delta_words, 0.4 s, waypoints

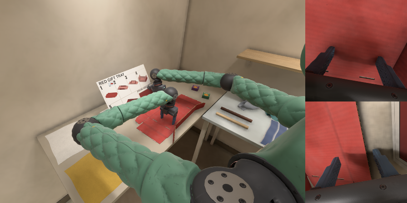R 92 667 969, 26 94 -23, -72 34 61, 66. L 125 685 756, 0 100 -1, 76 -1 -65, 85. Base. Camera 701, 2 58 82, 100 -3 0

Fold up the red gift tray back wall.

R right 5 down 6 near 6 tipaway 0 L right 1 down 10 near 1 tipaway 0 open 1 B500500500
